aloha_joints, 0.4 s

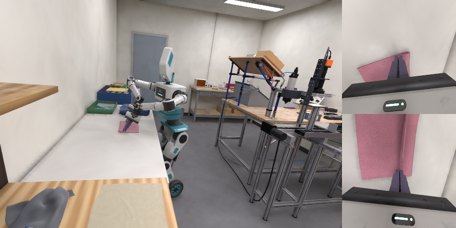R joints 105 31 -125 130 -127 71 41, 431 -135 841, 48 -5 -88, 81 -35 47, 2. L joints 89 41 -104 109 65 -52 -34, 521 88 846, 39 -29 -87, 84 -29 47, 3. Torso joints 331. Base. Camera 945 1485 1455, -51 -81 -29, -85 51 9
[1.552, 0.709, -1.818, 1.897, 1.143, -0.915, -0.591, 0.02, 1.830, 0.533, -2.176, 2.263, -2.223, 1.237, 0.713, 0.02, 0.331, 0.000, 0.000, 0.000]

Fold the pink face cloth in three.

[1.550, 0.709, -1.816, 1.894, 1.147, -0.913, -0.589, 0.23, 1.825, 0.528, -2.180, 2.264, -2.236, 1.243, 0.723, 0.24, 0.330, 0.000, 0.000, 0.000]
